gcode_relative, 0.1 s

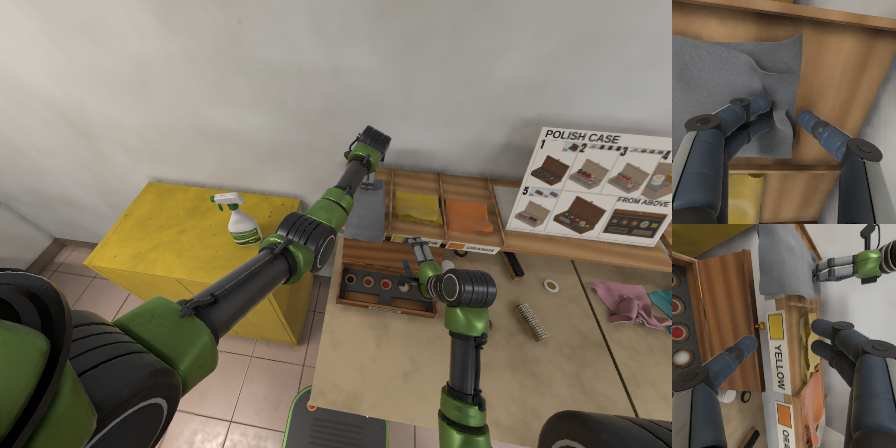R 504 -133 1171, 85 34 -41, 43 0 90, 52, tips 0 -35 145, 12 34 147, -12 34 147. L 795 -3 1149, 7 0 -100, 100 0 7, 26, tips 0 22 145, 12 -21 147, -12 -21 147. Base. Camera 106 9 1811, 59 9 -80, 14 -99 0

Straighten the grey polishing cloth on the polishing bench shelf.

T1 G91 G1 X0.0 Y0.0 Z0.0 A0.0 B0.0 C0.0 S52.7
T2 G91 G1 X0.8 Y0.0 Z0.1 A0.0 B0.0 C0.0 S26.2
